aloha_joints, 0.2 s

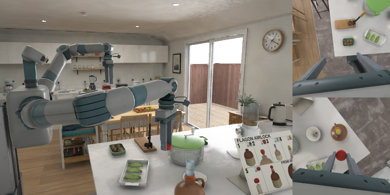R joints 115 63 -107 89 -79 95 -103, 596 -502 327, 0 0 -100, -80 -61 0, 44. L joints -26 142 41 90 135 -91 31, 551 331 538, 0 0 -100, 0 -100 0, 128. Torso joints 848. Base. Camera 184 -1226 680, 40 90 -17, 91 -40 -1
[-0.453, 2.480, 0.708, 1.578, 2.357, -1.589, 0.545, 1.00, 2.013, 1.108, -1.873, 1.553, -1.384, 1.667, -1.797, 0.34, 0.848, 0.000, 0.000, 0.000]

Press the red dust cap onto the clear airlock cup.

[-0.455, 2.480, 0.708, 1.576, 2.357, -1.589, 0.545, 1.00, 1.996, 1.078, -1.871, 1.463, -1.387, 1.666, -1.853, 0.26, 0.848, 0.000, 0.000, 0.000]
